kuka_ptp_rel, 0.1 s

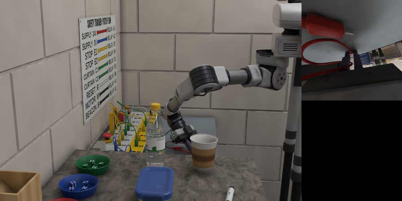R joints -49 97 124 111 -105 -99 -23, 534 102 16, -62 41 -67, -55 -83 0, 12. Torso joints 685. Base. Camera 363 1634 641, 23 -94 -25, -97 -24 0

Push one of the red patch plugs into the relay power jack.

PTP_REL {A1 -0.09, A2 0.20, A3 -0.18, A4 0.16, A5 -0.17, A6 -0.12, A7 -0.01}
GRIP(0.0)
